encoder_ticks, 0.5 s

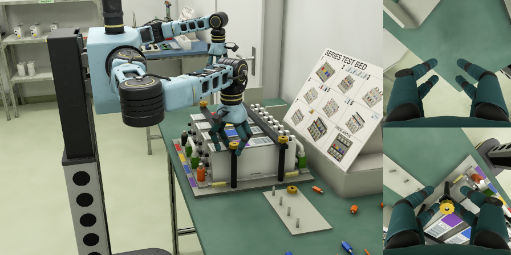R joints 79 93 -78 133 91 -90 -96, 338 -339 156, 0 0 -100, -71 70 0, 46, tips 19 -31 131, 19 31 131, -19 20 130, -19 -21 131. L joints 83 61 -73 99 88 -103 85, 480 308 197, -1 3 -100, -67 -74 -1, 33, tips 19 25 131, 19 -25 131, -19 -25 132, -19 25 131. Torso joints 731. Base. Camera 30 -1315 645, 18 90 -39, 98 -21 -3
2949,3111,1162,3560,3087,1020,959,46,19,-31,131,19,31,131,-19,20,130,-19,-21,131,2993,2741,1218,3178,3044,880,3018,33,19,25,131,19,-25,131,-19,-25,132,-19,25,131,731,0,0,2048

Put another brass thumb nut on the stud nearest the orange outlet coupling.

2980,3057,1211,3470,3126,946,867,47,19,-32,131,19,31,131,-19,26,130,-19,-26,131,2993,2740,1218,3175,3044,879,3017,34,19,25,131,19,-25,131,-19,-25,132,-19,24,131,731,0,0,2048
